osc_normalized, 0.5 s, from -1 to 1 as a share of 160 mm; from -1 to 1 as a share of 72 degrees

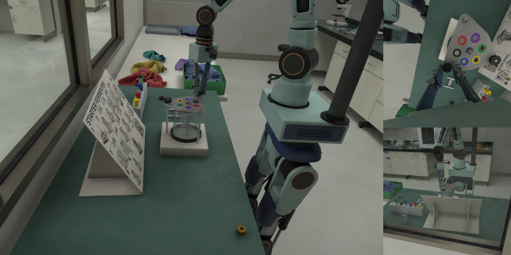R 348 -112 212, 0 0 -100, 82 57 0, 26. Base. Camera 451 933 642, -7 -86 -50, -100 4 8

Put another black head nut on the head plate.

[-0.001, -0.004, -0.031, -0.005, 0.002, -0.380, 1.00, 0.000, 0.000, 0.000]
